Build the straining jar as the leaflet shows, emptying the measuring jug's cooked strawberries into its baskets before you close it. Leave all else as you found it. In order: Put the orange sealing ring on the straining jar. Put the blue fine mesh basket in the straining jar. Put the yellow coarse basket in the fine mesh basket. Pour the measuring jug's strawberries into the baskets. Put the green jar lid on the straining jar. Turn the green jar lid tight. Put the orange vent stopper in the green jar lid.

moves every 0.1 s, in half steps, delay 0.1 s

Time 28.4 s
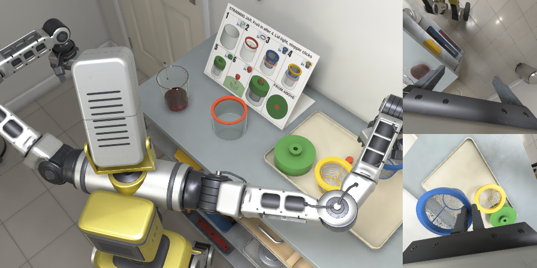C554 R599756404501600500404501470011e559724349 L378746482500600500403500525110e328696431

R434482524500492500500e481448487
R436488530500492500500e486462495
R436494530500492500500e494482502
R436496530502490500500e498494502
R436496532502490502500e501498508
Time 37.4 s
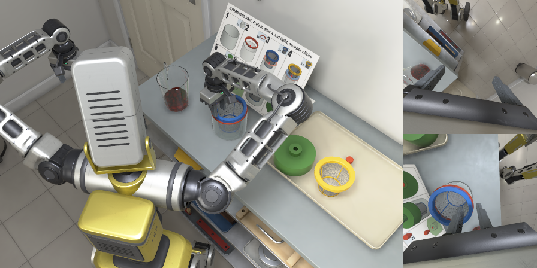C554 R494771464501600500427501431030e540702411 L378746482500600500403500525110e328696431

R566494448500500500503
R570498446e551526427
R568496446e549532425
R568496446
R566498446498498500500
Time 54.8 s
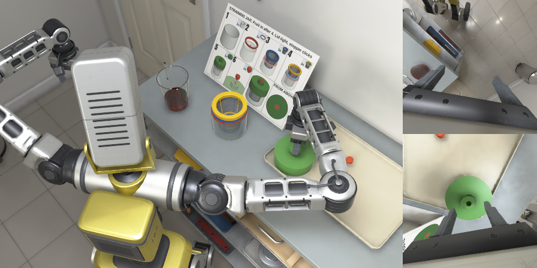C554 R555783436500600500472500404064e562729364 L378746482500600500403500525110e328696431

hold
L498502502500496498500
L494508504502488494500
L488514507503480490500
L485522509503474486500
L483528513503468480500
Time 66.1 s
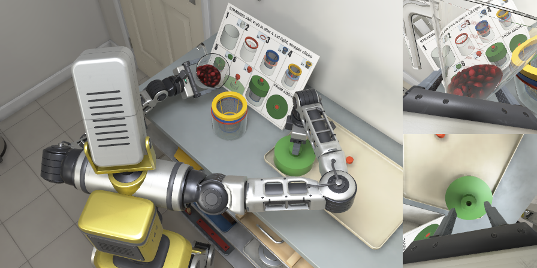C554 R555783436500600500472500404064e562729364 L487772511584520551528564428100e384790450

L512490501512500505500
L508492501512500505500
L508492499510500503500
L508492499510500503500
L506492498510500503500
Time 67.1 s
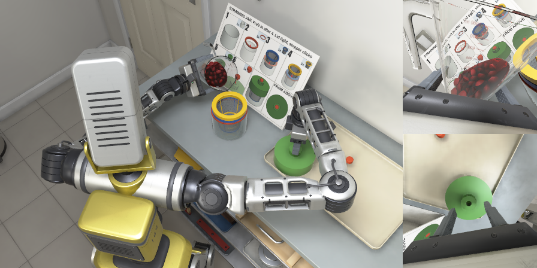C554 R555783436500600500472500404064e562729364 L492769511582517555523577441100e387788452

hold
L500498500502500500500
hold
hold
hold
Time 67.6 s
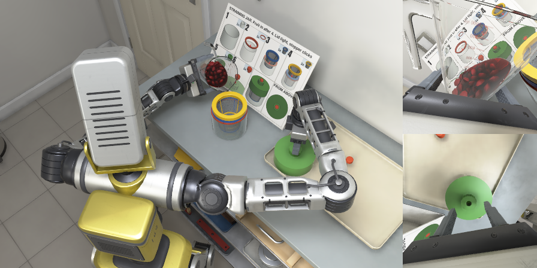C554 R555783436500600500472500404064e562729364 L492769511582516555523579443100e387788452

hold
hold
hold
hold
hold
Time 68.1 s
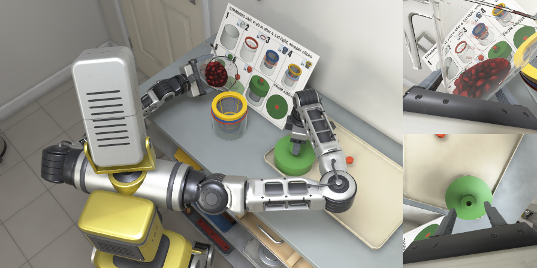C554 R555783436500600500472500404064e562729364 L492769511582516555523579443100e387788452

hold
hold
hold
hold
hold
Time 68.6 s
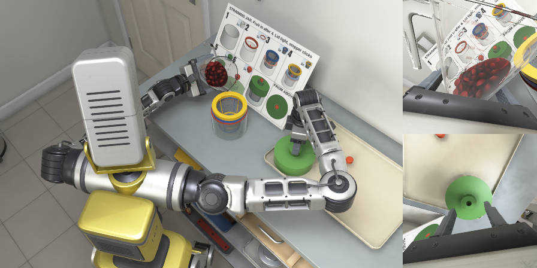C554 R555783436500600500472500404064e562729364 L492769511582516555523579443100e387788452

hold
hold
hold
hold
hold
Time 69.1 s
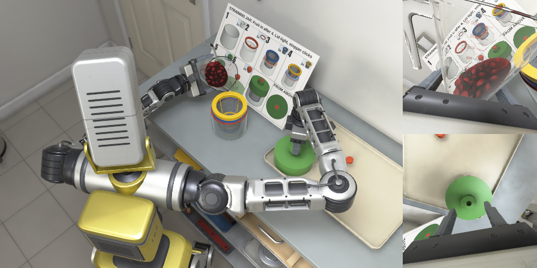C554 R555783436500600500472500404064e562729364 L492769511582516555523579443100e387788452

hold
hold
hold
hold
hold
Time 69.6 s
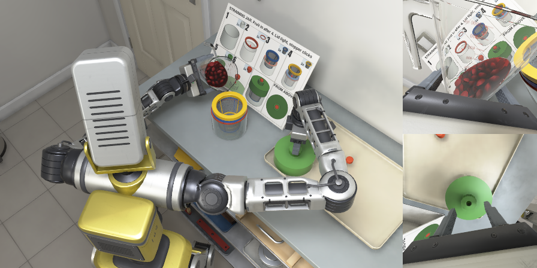C554 R555783436500600500472500404064e562729364 L492769511582516555523579443100e387788452

hold
hold
hold
hold
hold
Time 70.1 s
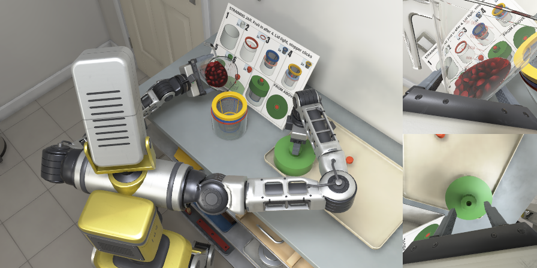C554 R555783436500600500472500404064e562729364 L492769511582516555523579443100e387788452

hold
hold
hold
hold
L502496496502500500500
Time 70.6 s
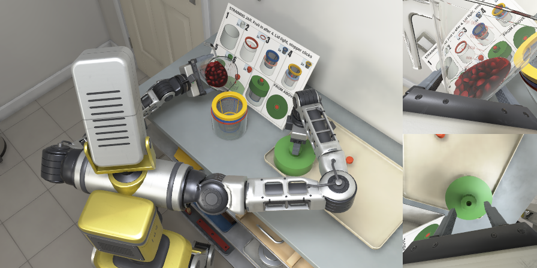C554 R555783436500600500472500404064e562729364 L492769511582516555523579443100e387788452

L504496494504500502500
L504496494506500502500
L500494496506500502500
L500494498506500500500
L500494500506500500500
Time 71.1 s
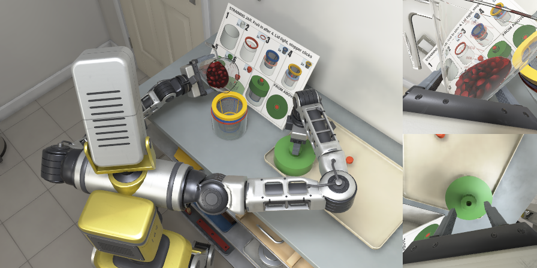C554 R555783436500600500472500404064e562729364 L493769511582516555521581446100e388788451

L500496500506500502500
L498494500508500503500
L498494500508500503500
L500494500506500502500
L500494500506500502500
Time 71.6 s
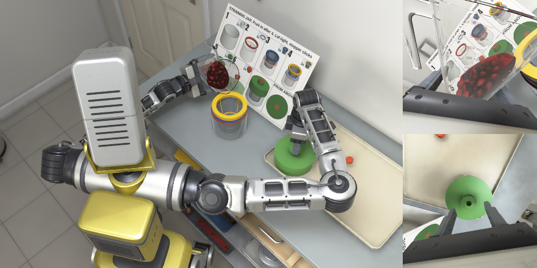C554 R555783436500600500472500404064e562729364 L493768511581514556519585451100e388788452

L500494498506500502500
L500492498506500502500
L500492498506500500500
L498494498506500500500
L498494498506500502500
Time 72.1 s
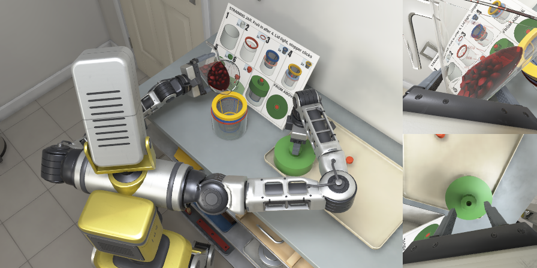C554 R555783436500600500472500404064e562729364 L493766511581513557518588456100e388787452

hold
L500496500504500500500
L500498500504500500500
L500496500
L500494500504500500500
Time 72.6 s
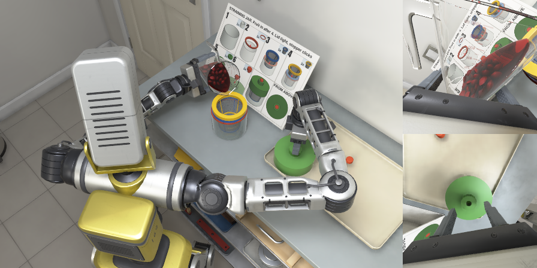C554 R555783436500600500472500404064e562729364 L493766510581511558516590460100e387787452

L500494500504500502500e496494506
L500496498504500502500e496494506
L500494500
L500494500504500500500
L500494500
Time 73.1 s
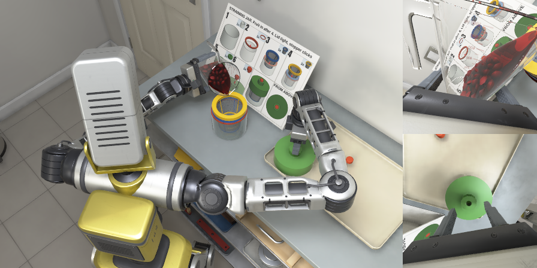C554 R555783436500600500472500404064e562729364 L493765510581511558515592463100e387787453

L500496498504500500500
L500496498504500500500
L500496498
L500494498502500500500
L500494498504500502500
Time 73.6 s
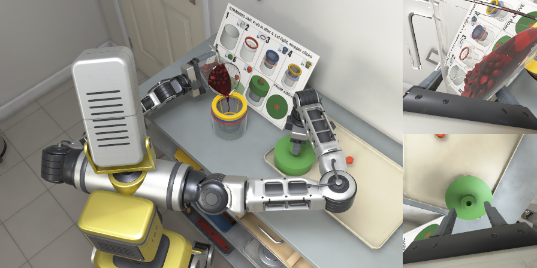C554 R555783436500600500472500404064e562729364 L493764510581510558514593466100e387787453

L502494498504500502500
L500496498504500500500
L500496498504500500500
L498496498504500500500
L500494498504500500500
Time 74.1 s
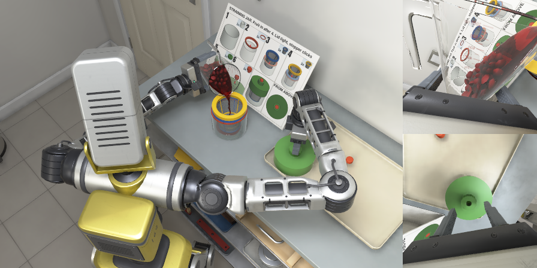C554 R555783436500600500472500404064e562729364 L493764510580509559512594469100e387786453

L500496496504500502500
L500496496
L500494498502500500500
L500496500504500500500
L500496498504500500500
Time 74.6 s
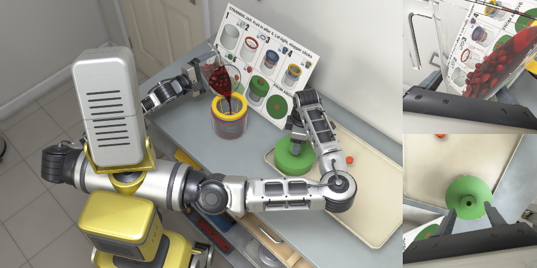C554 R555783436500600500472500404064e562729364 L493763510580508559511595472100e387786453

L500496498504500502500
hold
hold
hold
hold
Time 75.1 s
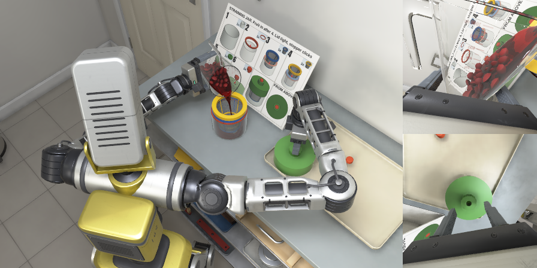C554 R555783436500600500472500404064e562729364 L493762509580507559510596475100e387786453

hold
hold
hold
hold
hold
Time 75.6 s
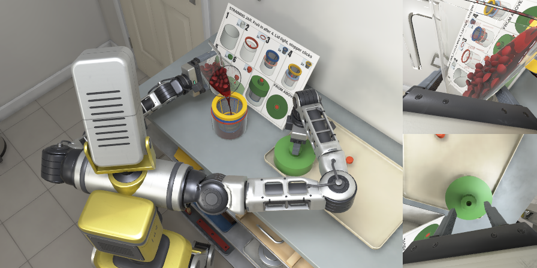C554 R555783436500600500472500404064e562729364 L493762509580507559510596475100e387786453

hold
hold
hold
hold
hold
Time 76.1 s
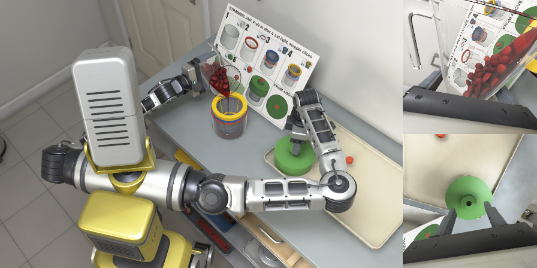C554 R555783436500600500472500404064e562729364 L493762509580507559510596475100e387786453

hold
hold
hold
hold
hold
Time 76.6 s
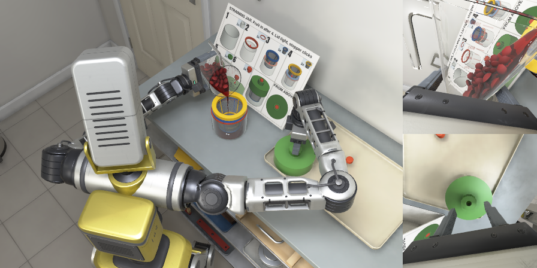C554 R555783436500600500472500404064e562729364 L493762509580507559510596475100e387786453

hold
hold
hold
hold
hold
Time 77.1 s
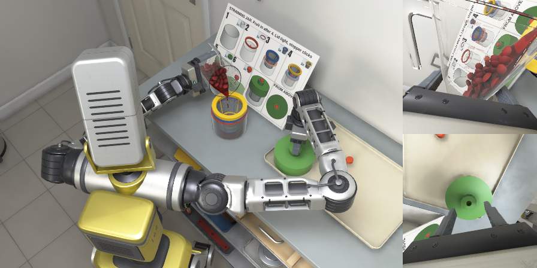C554 R555783436500600500472500404064e562729364 L493762509580507559510596475100e387786453

hold
hold
hold
hold
hold
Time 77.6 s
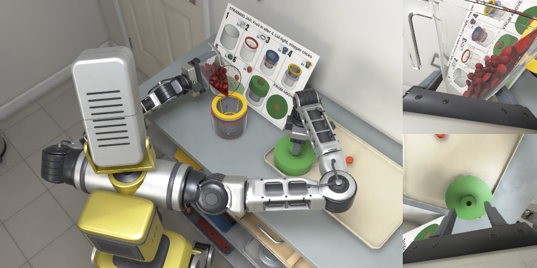C554 R555783436500600500472500404064e562729364 L493762509580507559510596475100e387786453

hold
hold
hold
hold
hold
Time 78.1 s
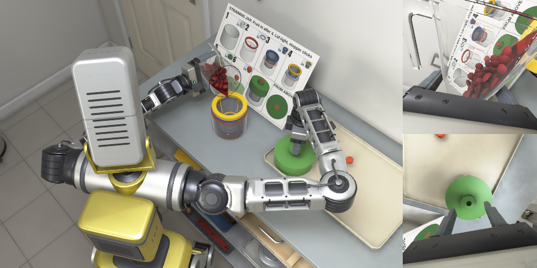C554 R555783436500600500472500404064e562729364 L493762509580507559510596475100e387786453

hold
hold
hold
hold
hold
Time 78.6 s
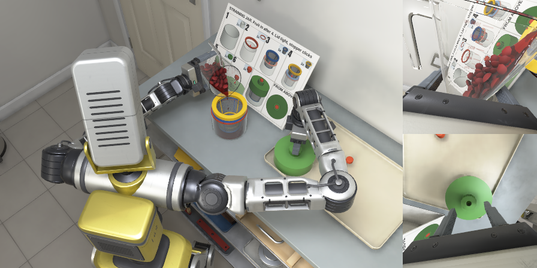C554 R555783436500600500472500404064e562729364 L493762509580507559510596475100e387786453

hold
hold
hold
hold
hold
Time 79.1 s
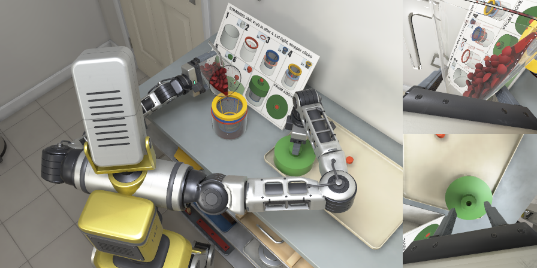C554 R555783436500600500472500404064e562729364 L493762509580507559510596475100e387786453

L500496498502500500500
L500496498504500500500
L500496498504500500500
hold
L500496498502500500500
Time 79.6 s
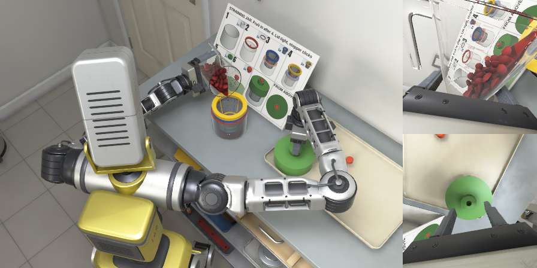C554 R555783436500600500472500404064e562729364 L493762509580507560509597477100e387786453

L500494498504500502500
hold
L500496500504500500500
L500496500504500500500
hold
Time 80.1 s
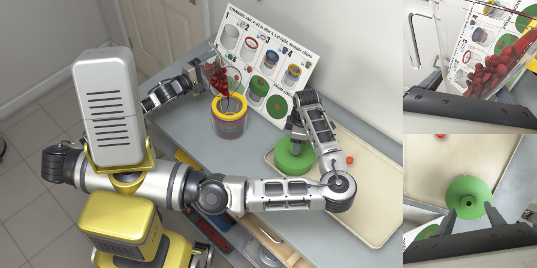C554 R555783436500600500472500404064e562729364 L493761509580506560508598479100e387786453

L500494498502500500500
L500494498504500502500
L500494498
L500496498502500500500
L500496498502500500500
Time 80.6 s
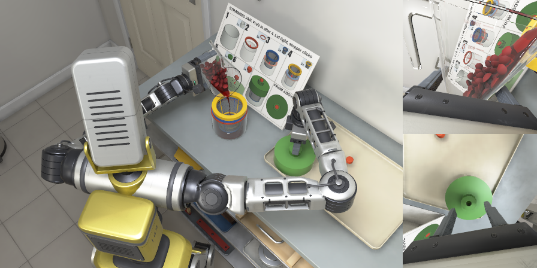C554 R555783436500600500472500404064e562729364 L493760509580505560507598482100e387786454

L502496498504500500500
L502496498504500500500
L500496498
L500496498502500502500
L500496498504500502500
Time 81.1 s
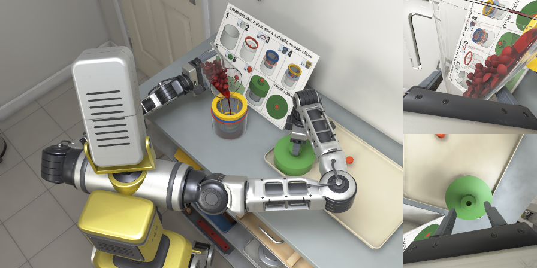C554 R555783436500600500472500404064e562729364 L494760508580504560506599485100e387786453

L500496498
L500496498504500500500
hold
L500496498502500500500
L500496498504500500500
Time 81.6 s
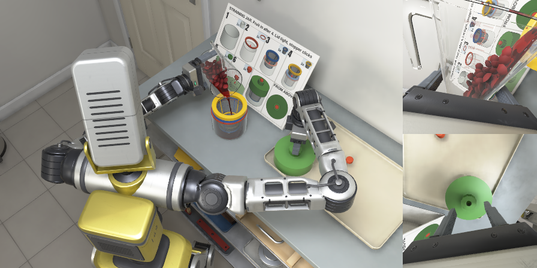C554 R555783436500600500472500404064e562729364 L494759508580504560505599488100e387786454

hold
L500498498502500502500
L500496498502500502500
L500494498504500500500
L500496498504500500500e496494506
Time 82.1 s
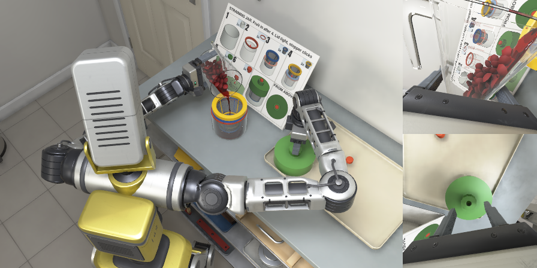C554 R555783436500600500472500404064e562729364 L494759508580503560503599490100e387785454

Le496494506
L500496500502500500500
L500496500504500502500
L500496498
L500496498504500500500
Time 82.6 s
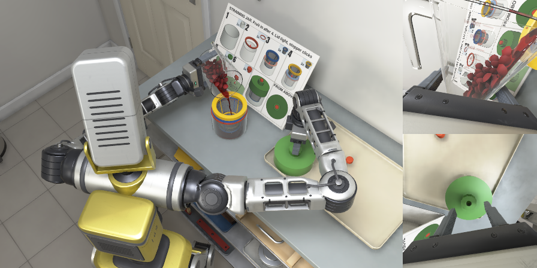C554 R555783436500600500472500404064e562729364 L494758508580502560502600494100e386784455

L502496496
L502496498502500500500
L500496498502500502500
L500498498504500502500
L500496496
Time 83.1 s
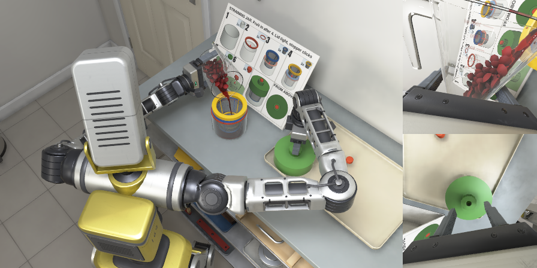C554 R555783436500600500472500404064e562729364 L494757507580501560501600496100e387784455

L500496496502500500500
L502496496504500500500
L502496498
L500496498502500502500
L500496498504500502500
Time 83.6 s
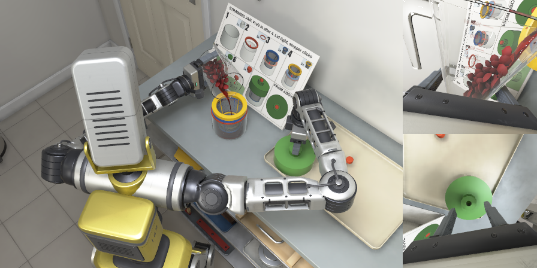C554 R555783436500600500472500404064e562729364 L495757506580500560500600499100e387785455

L500496498
L500496500502500500500
L500496498504500500500
L500496498
L500496496502500500500
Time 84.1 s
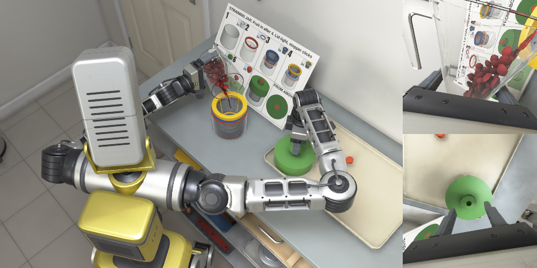C554 R555783436500600500472500404064e562729364 L495756506580499560499600503100e387784455

L502494498502500500500
L502494498504500502500
L500496498
L500496498504500500500
L500496498
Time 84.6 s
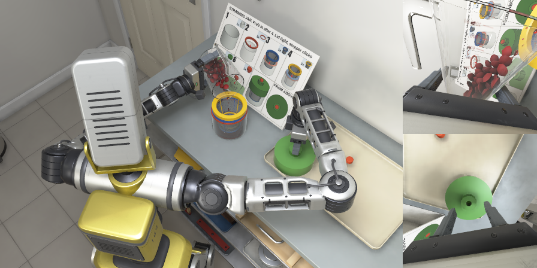C554 R555783436500600500472500404064e562729364 L495755505580499560497600505100e387784455

hold
hold
hold
hold
hold
